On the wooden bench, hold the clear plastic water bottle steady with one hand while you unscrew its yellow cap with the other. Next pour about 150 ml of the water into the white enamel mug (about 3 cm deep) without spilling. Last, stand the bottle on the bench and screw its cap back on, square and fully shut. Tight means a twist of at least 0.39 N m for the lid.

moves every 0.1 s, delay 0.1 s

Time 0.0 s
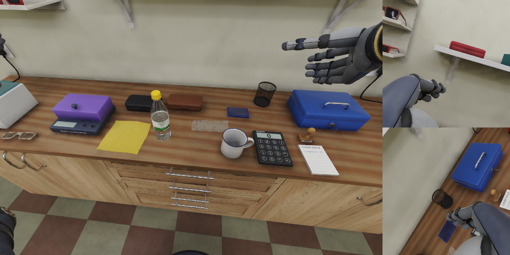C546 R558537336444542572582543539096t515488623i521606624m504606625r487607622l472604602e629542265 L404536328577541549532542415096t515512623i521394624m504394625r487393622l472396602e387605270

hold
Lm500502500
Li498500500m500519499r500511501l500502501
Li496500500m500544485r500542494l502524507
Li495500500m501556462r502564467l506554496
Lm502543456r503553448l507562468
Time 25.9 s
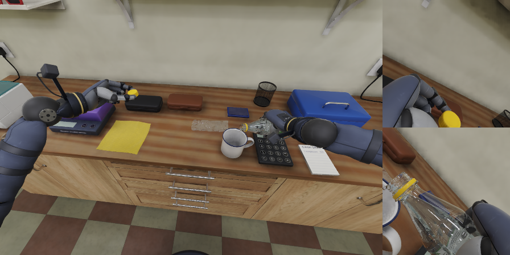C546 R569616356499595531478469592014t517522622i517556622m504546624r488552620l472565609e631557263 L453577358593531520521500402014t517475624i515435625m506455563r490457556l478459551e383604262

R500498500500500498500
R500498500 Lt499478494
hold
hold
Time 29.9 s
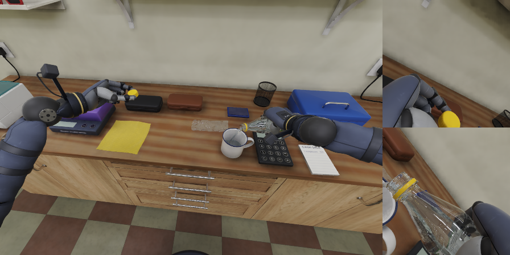C546 R570613356508594534475469592014t517522622i517556622m504546624r488552620l472565609e631556264 L453577358593531520521500402014t515475624i515435625m506455563r490457556l478459551e383604262

R500499499500500499500
hold
R500498500
hold
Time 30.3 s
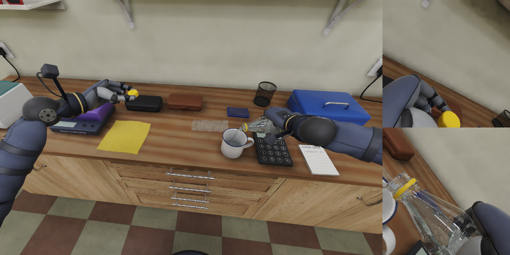C546 R570613356509594534475469592014t517522622i517556622m504546624r488552620l472565609e631556264 L453577358593531520521500402014t515475624i515435625m506455563r490457556l478459551e383604262

R500498500500500499500
hold
hold
R500499499500500499500
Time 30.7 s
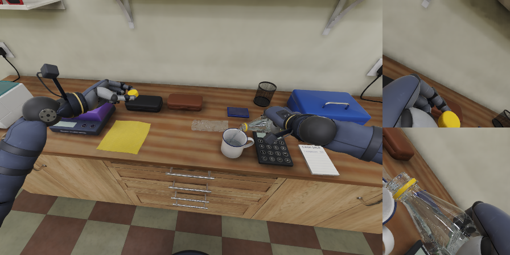C546 R570612356509594534474469592014t517522622i517556622m504546624r488552620l472565609e631555264 L453577358593531520521500402014t515475624i515435625m506455563r490457556l478459551e383604262

R500498499
Re499496502
hold
R499498500501500499500
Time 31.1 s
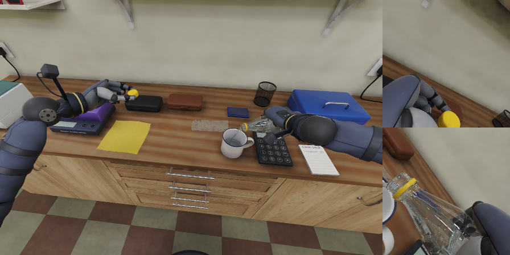C546 R570612356510593534474469592014t517522622i517556622m504546624r488552620l472565609e631555264 L453577358593531520521500402014t515475624i515435625m506455563r490457556l478459551e383604263

Lt501478493
hold
R500499500500500499500
hold
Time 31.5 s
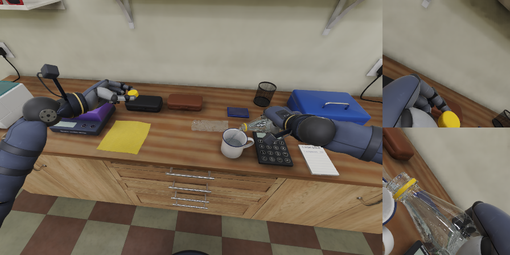C546 R570612356511593535474469591014t517522622i517556622m504546624r488552620l472565609e630555265 L453577358593531520521500402014t515475624i515435625m506455563r490457556l478459551e383604262

R500498500
R500498499500500499500
hold
hold
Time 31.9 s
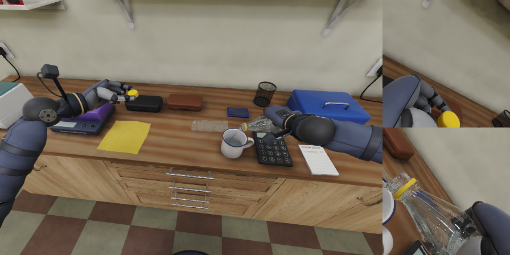C546 R570612356512593535473469591014t517522622i517556622m504546624r488552620l472565609e630555265 L453577358593531520521500402014t515474624i515435625m506455563r490457556l478459551e383604262

R500499500
R500501500499500502500
R500504500499500505500
R500508499498500508500
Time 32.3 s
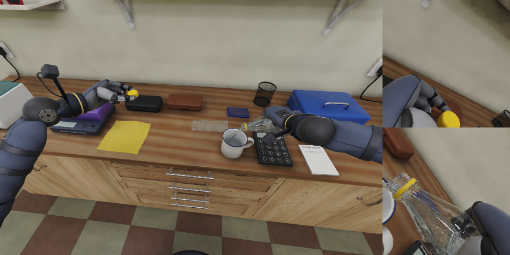C546 R570612356511593535473469591014t517522622i517556622m504546624r488552620l472565609e630555265 L453577358593531520521500402014t515474624i515435625m506455563r490457556l478459551e383604262

R499510499497500511500
R499510499497500512500
R498509499497500511500
R498503499498500510500
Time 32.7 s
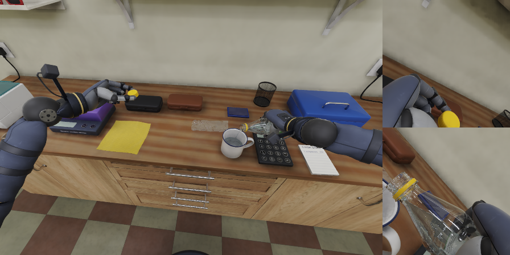C546 R569616355497595531478469593014t517522622i517556622m504546624r488552620l472565609e631557263 L453577358593531520521500402014t515474624i515435625m506455563r490457556l478459551e383604262

R498497499498500509500
R499496500499500505500
R499498500
hold
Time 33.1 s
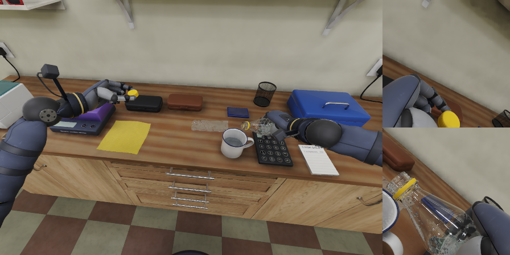C546 R568616355486595529482469593014t517522622i517556622m504546624r488552620l472565609e632557261 L453577358593531520521500402014t515474624i515435625m506455563r490457556l478459551e383604263

hold
hold
hold
hold
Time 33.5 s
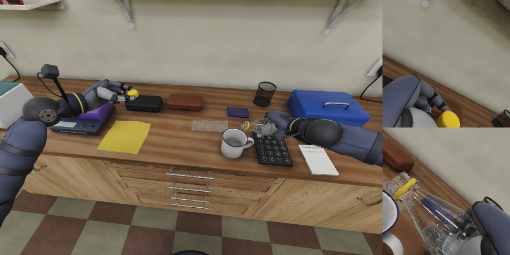C546 R568616355486595529482469593014t517522622i517556622m504546624r488552620l472565609e632557261 L453577358593531520521500402014t515474624i515435625m506455563r490457556l478459551e383604262

hold
hold
hold
R500498500500500500500
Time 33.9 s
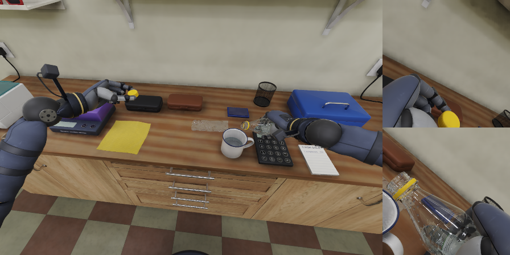C546 R568616355486595529482469593014t517522622i517556622m504546624r488552620l472565609e632557261 L453577358593531520521500402014t515474624i515435625m506455563r490457556l478459551e383604262

R498491500499500504500
R496483499498499507500
R490475499497498512500
R484471500496498515500
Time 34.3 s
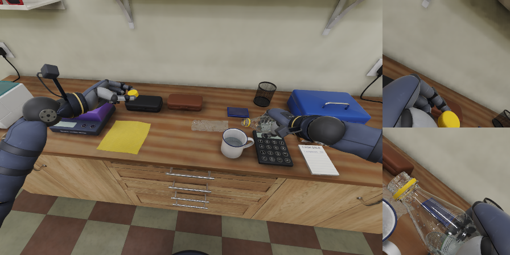C546 R567613355480594527483469594014t517522622i517556622m504546624r488552620l472565609e632556260 L453577358593531520521500402014t515474624i515435625m506455563r490457556l478459551e383604262

R478471501495498517500e497485505
R473473501495498517500
R469476502496498517500
R465478502496498517500
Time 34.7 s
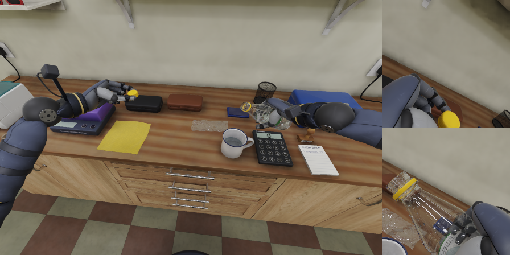C546 R557601355457588520488472595014t517522622i517556622m504546624r488552620l472565609e632551262 L453577358593531520521500402014t515474624i515435625m506455563r490457556l478459551e383604262

R463481502495498517500
R461483503495498517500
R458485503496498517500
R457487503496498516500
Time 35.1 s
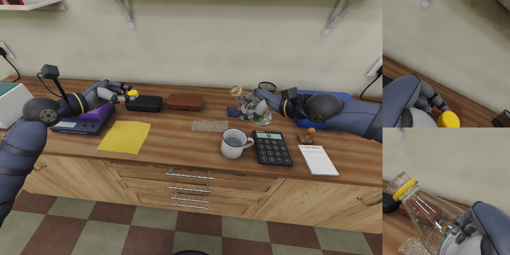C546 R540592356435575513492476597014t517522622i517556622m504546624r488552620l472565609e628551269 L453577358593531520521500402014t515474624i515435625m506455563r490457556l478459551e383604262

R456488503495499516500
R454490504495499517500
R452493504495499517500
R451495504496499516500
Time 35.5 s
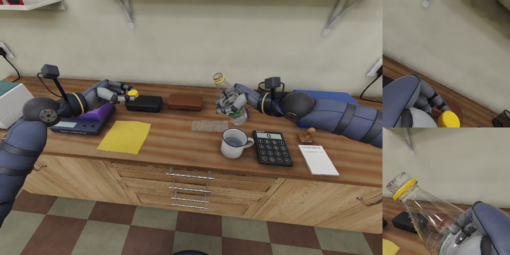C546 R520587357418557506495482598014t517522622i517556622m504546624r488552620l472565609e622558279 L453577358593531520521500402014t515474624i515435625m506455563r490457556l478459551e383604262

R451497504496499516500
R451499504496499515500
R450502504496500514500
R450506504497500513500
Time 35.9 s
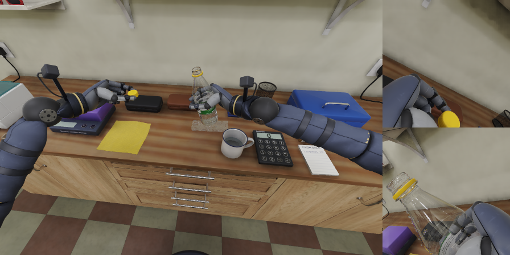C546 R498584359407536501496487599014t517522622i517556622m504546624r488552620l472565609e609575288 L453577358593531520521500402014t515474624i515435625m506455563r490457556l478459551e383604262

R451511504497499512500
R452514504498499510500
R454521503499499507500
R457526503499499505500
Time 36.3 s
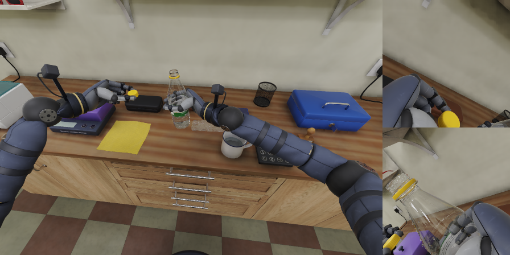C546 R477588361402519498496491600014t517522622i517556622m504546624r488552620l472565609e590593293 L453577358593531520521500402014t515474624i515435625m506455563r490457556l478459551e383604262

R466530502499498502500 L499500498
R476531501 L498500497
R486528501 L497500497
R492523500501499499500 L497499496
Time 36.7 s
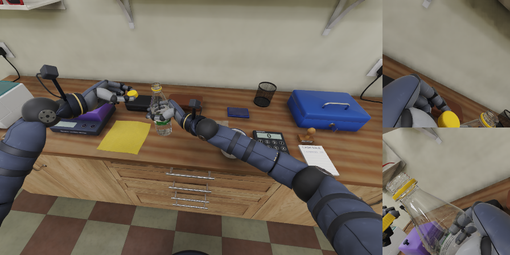C546 R462600362401514496494492600014t517522622i517556622m504546624r488552620l472565609e575601293 L453577358593531520521500402014t515474624i515435625m506455563r490457556l478459551e383604262

R497517500 L498499497
R500510500 L498500498
R500505499
R500501500
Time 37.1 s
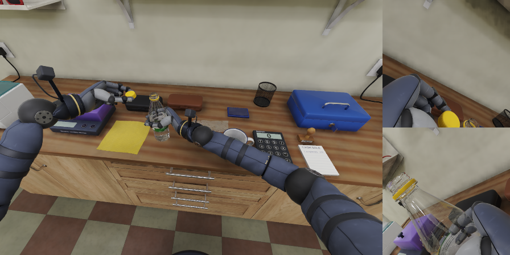C546 R459608362401515495493492599014t517522622i517556622m504546624r488552620l472565609e572602293 L452577357593531520521500402014t515474624i515435625m506455563r490457556l478459551e382604260

hold
L500500500
hold
L501499499499496500500
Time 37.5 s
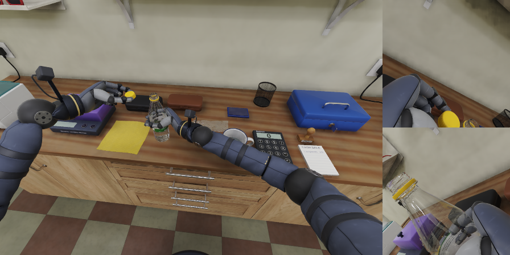C546 R459608362401515495493491599014t517522622i517556622m504546624r488552620l472565609e572602293 L451577357593531520521500402014t515474624i515435625m506455563r490457556l478459551e382604260

L501499499498492501500
L503499499498487502500
L505499499497484502500
L506497499497482502500
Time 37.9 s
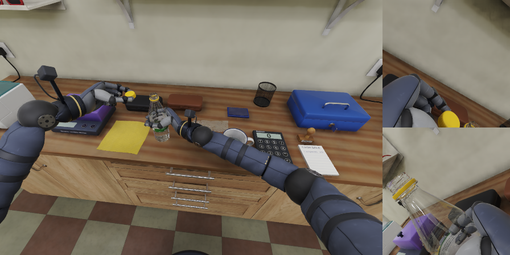C546 R459608362401515495493491599014t517522622i517556622m504546624r488552620l472565609e572602293 L452577357590533529531499405014t515474624i515435625m506455563r490457556l478459551e383605260

L507497500497482502500
L508497501498482502500
L509498502497482502500
L510498502497482502500
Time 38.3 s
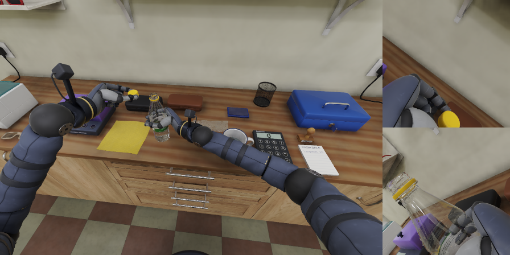C546 R459608362401515495493491599014t517522622i517556622m504546624r488552620l472565609e572602293 L454576358578537550555496417014t515474624i515435625m506455563r490457556l478459551e390611266

L511498502497482502500
L511498503497482502500
L512498503497482502500
L512499503497482502500
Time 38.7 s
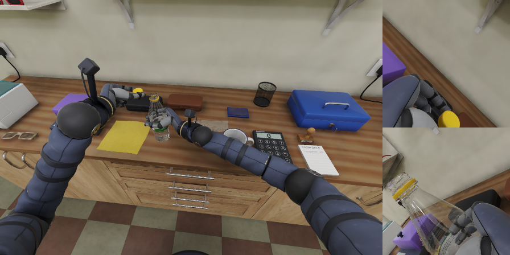C546 R459608362401515495493491599014t517522622i517556622m504546624r488552620l472565609e572602293 L458576359561541567576494435014t515474624i515435625m506455563r490457556l478459551e403614279

L512499503497482502500e532495531
L512499503497483502500
L512499503497483502500
L512499504498482502500e552505516
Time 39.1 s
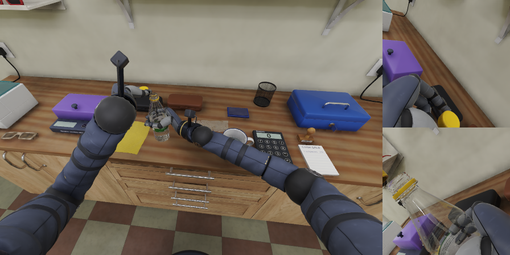C546 R459608362401515495493491599014t517522622i517556622m504546624r488552620l472565609e572602293 L462575361541545579590494457014t515474624i515435625m506455563r490457556l478459551e417613291

L512500504498482502500e574517502
L511502503496482502500e576516494
Rt503540485i502481493r500498499l501498500 L510502502496482503500e565507492
L507502502497482503500e553501493
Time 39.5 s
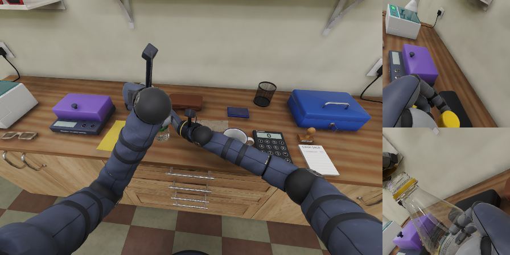C546 R459608362401515495493491599014t517522622i517556622m504546624r488552620l472565609e572602293 L466575362518550585598495482014t515474624i515435625m506455563r490457556l478459551e443616294

L506503502498482502500e545498494
L505502502498485502500e535496496
L504502501498488502500e525495497
Ri494483493m500490495l499497500 L502502501499491501500e517496497
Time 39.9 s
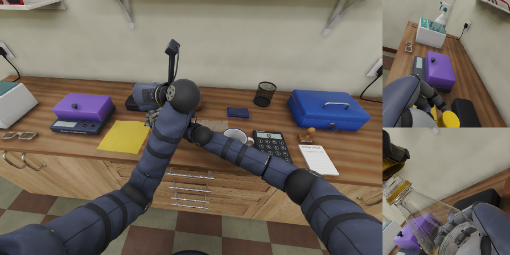C546 R459608362401515495494492599012t517522622i525553622m505545624r488552620l474566609e572602293 L468576363495553584600499507014t515474624i515435625m506455563r490457556l478459551e463616292

L500502500500494500500
L500503500500497500500
L500505500
L500505498
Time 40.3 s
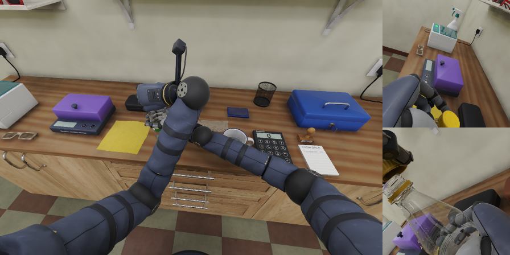C546 R459608362401515495494492599012t517522622i523554622m505545624r488552620l473566609e572602293 L469577363486554583599500517014t515474624i515435625m506455563r490457556l478459551e468615291

Rt504540485i497481491m500490494l500496499 L500503496
L499501495502500500500
L499501496504500501500
Rt505540485i498483493 L501502497506500501500e491506497
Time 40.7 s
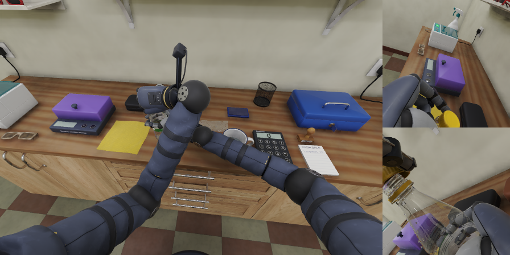C546 R459608362401515495493491599011t518522622i522553621m505544623r488552620l473565609e572602293 L468578362486553583599500517014t515474624i515435625m506455563r490457556l478459551e467616290

L504502498508500502500e487506498
L502503498510500502500e481506499
L498504499510500502500e477506499
R499500500499500500500 L498504499508500501500e480504500
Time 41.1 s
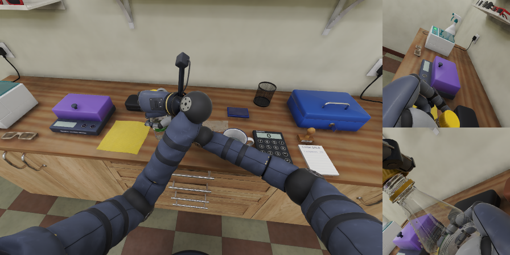C546 R459608362401515495493491599011t518522622i521553622m505544623r488552619l473564609e572602293 L469579361484543589599500517014t515474624i515435625m506455563r490457556l478459551e461619289

L500503500506500501500e486502501
L501503500505500501500
L501503500504500500500
L500502499502500500500
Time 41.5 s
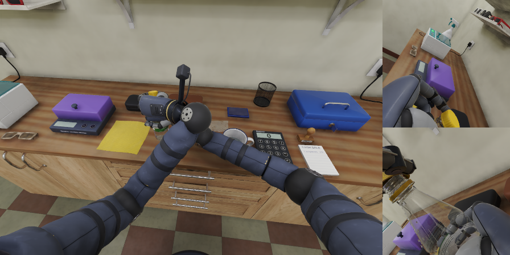C546 R459608362401515495493491599011t518522622i521553622m505544623r488551619l473564609e572602293 L469580361484533593598500517014t515474624i515435625m506455563r490457556l478459551e455620289

hold
Ri499482492m501492496l501498500 L500501500
hold
Lt501480494i503519494
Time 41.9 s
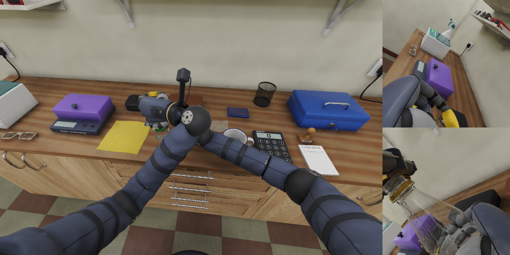C546 R459608362401515495493491599011t518522622i521553622m504544623r488551619l473564609e572602293 L469580361484531594598500517014t515474624i515435625m506455563r490457556l478459551e455621288

Rt502539486i500484494m502490495l500498500 L500499500t501485496i503515496
L500498499t501487497i502513497
L500497499t501489498i502512497
L500497500t500490498i501511497
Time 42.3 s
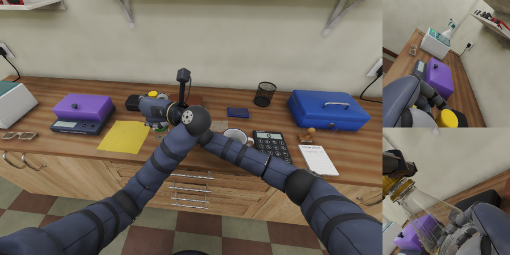C546 R459608362401515495494491599012t518522622i522554622m504544624r488551619l473564609e572603293 L469580361484531594598500517013t515473624i515435626m506455563r490457556l478459551e455621288

Ri497482492m501489493l499497500 L500498499t501491498
Lt501491498i501510497
L500499498
Rt504539486m501491495 L500500497t501492498i502509498
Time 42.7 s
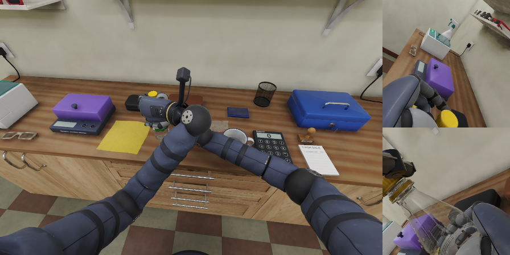C546 R459608362401515495493492599011t517522622i520553622m505544623r488551619l473564609e572602293 L469579360484531594598500517014t515474624i515435626m506455563r490457556l478459551e455621288

hold
L501501498
hold
hold
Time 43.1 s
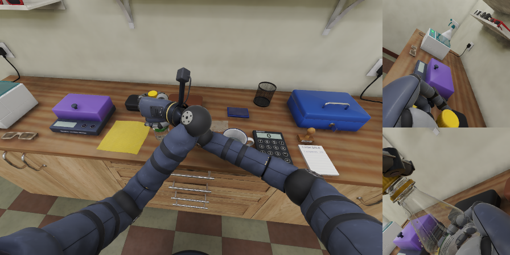C546 R459608362401515495494491599011t518522622i520553622m504544623r488551619l473564609e572603293 L469580360484531594598500517014t515474624i516435626m506455563r490457556l478459551e455621288

Rm501491496l500496499 L500500499
hold
hold
L500500500
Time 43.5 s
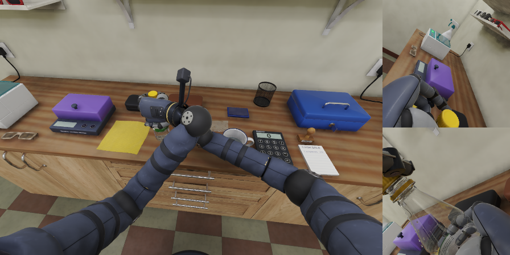C546 R459608362401515495494491599012t518522622i520553622m504544624r488551619l473563609e572603293 L469580360484531594598500517014t516474624i516435626m506455563r490457556l478459551e455621288

L500500501
L499501501
hold
L500502500
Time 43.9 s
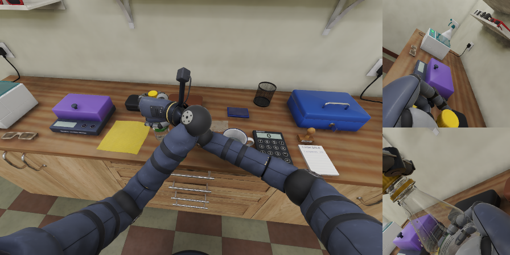C546 R459608362401515495494491599012t518522622i520553622m505544624r488551619l473563609e572603293 L469580360484531594598500517014t516474624i516435626m506455563r490457556l478459551e455621288

Rt504540485i500483493m501490494l500497500 L500502499
L500502499
L500502499
hold
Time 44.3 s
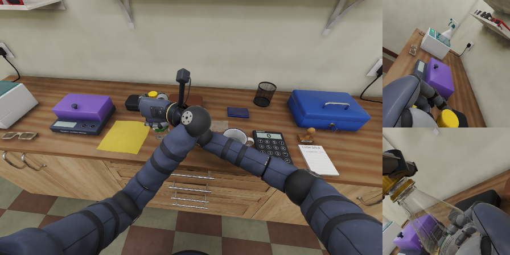C546 R459608362401515495494491599011t518522622i520553622m504544623r488551619l473563609e572603293 L469580361484531594599500517014t516474624i516435626m506455563r490457556l478459551e455621287

hold
L500501500t499492498i500508498
L499501500
L499501500
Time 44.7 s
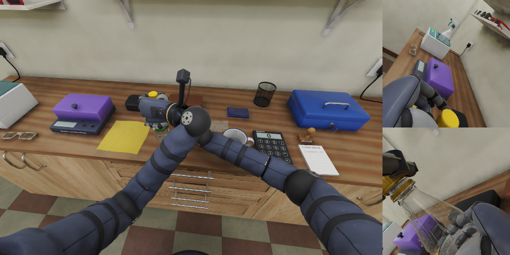C546 R459608362401515495494491599011t518522622i520553622m504544623r488551619l473563609e572603293 L469580361484531594599500517014t516474624i516435626m506455563r490457556l478459551e455621287

hold
hold
hold
Rm501492495l501496499
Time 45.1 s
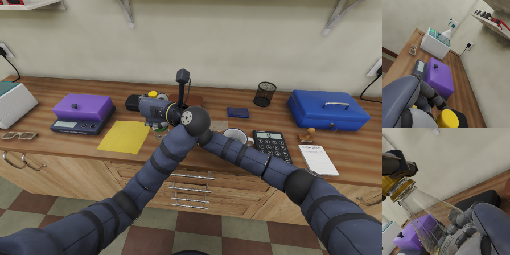C546 R459608362401515495494491599011t518522622i520553622m504544623r488551619l473563609e572602293 L469580361484531594599500517014t516474624i515435626m506455563r490457556l478459551e454621287

hold
hold
L500501501t499487497i502512496
L500501501500501500500t499483496i502516495
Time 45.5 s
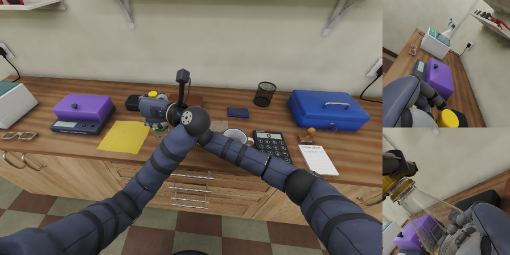C546 R459608362401515495494491599011t518522622i520553622m505544623r488551619l473563609e572602293 L469580361484531594599500517014t516474624i515435626m506455563r490457556l478459551e454621287

L499500500500506500500
L498501500500511500500t500482495i503516495e484506495
L497501500500517500500t500483495i503516495
R500500500 L496501500500522500500
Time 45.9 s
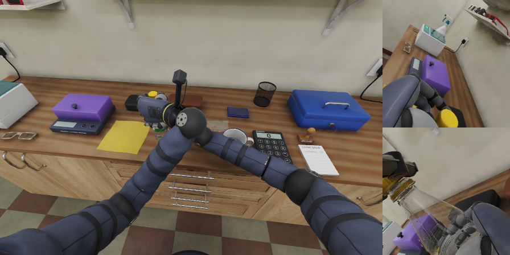C546 R459608362401515495494491599011t518522622i520553622m505544623r488551619l473563609e572602293 L469580361491531595600500509012t516473624i515436625m506455563r490457556l478459551e451622286

L496501500500528500500e459509483
L496501500500533500500e449507481
L495501501500535500500e443502480
Rt505539486m500493497l501497499 L495501501500535500500e439496480
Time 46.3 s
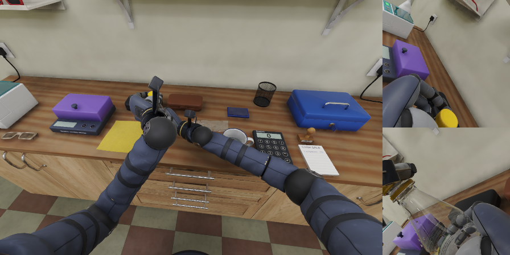C546 R459608362401515495494491599011t518522622i520553622m505544623r488551619l473563609e572602293 L469580362528531591595500470011t516473624i516437625m506455563r490457556l478459551e435626280

L496501501500535501500e435488480
L497501501500536501500e433479482
Rt504540485m500491495l500498500 L497501501500536500500
L497501501500535500500
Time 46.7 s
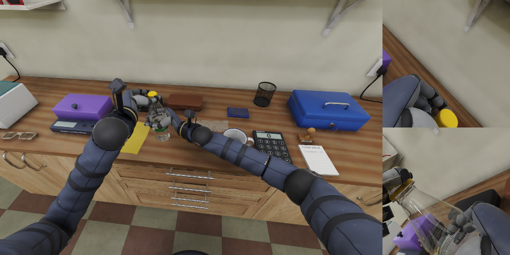C546 R459608362401515495494491599011t519522622i520553622m506544624r488551619l474563609e572602293 L469581362569531565568500427011t517472624i516438625m506455563r490457556l478459551e409621273

L497501502500532500500e440452494
Rm501492496 L498500502499528500500e447447499
L497501502499525500500
Rm501493497 L497501502500523499500
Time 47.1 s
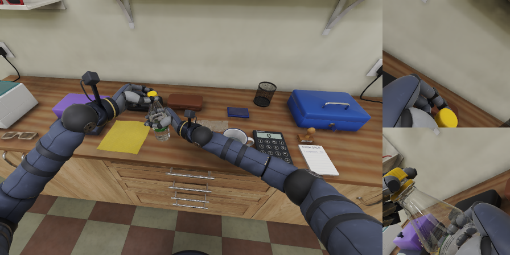C546 R459608362401515495494491599011t518522622i520553622m504544623r488551619l473563609e572603293 L470581361591532527528500404010t517471624i516438625m506455563r490457556l478459551e385603271

L497501503500521499500e487471510
Rm501492496 L497501504500522500500
Rm500490494 L498501505500527501500
L499501505500532500500
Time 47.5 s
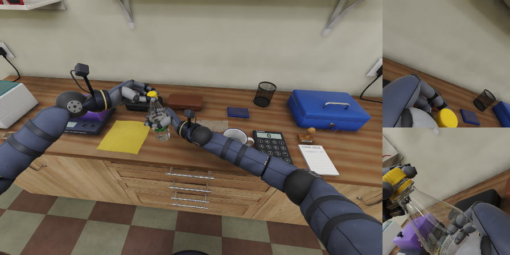C546 R459608362401515495494491599012t519522622i520554622m505545624r488551619l473563609e572602293 L469581361595531496496500400010t516472624i516438625m506455563r490457556l478459551e380591275

Rm501491495 L500501504500535500500
L501500504500535500500
L502500504500535500500
L502501503500535500500
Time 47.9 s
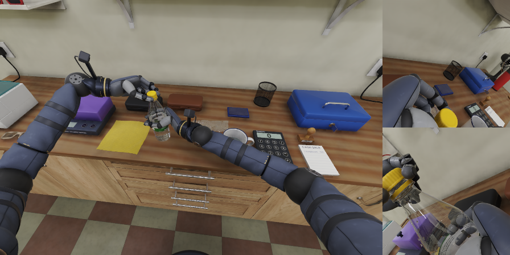C546 R459608362401516495493492599011t519522622i520554622m504544623r488551619l473563609e572602294 L469581361582531452450500414010t516472624i516438625m506455563r490457556l478459551e394594292

L502500502501531500500
L502500502501526500500
L501500501500520501500
L500500501500515501500
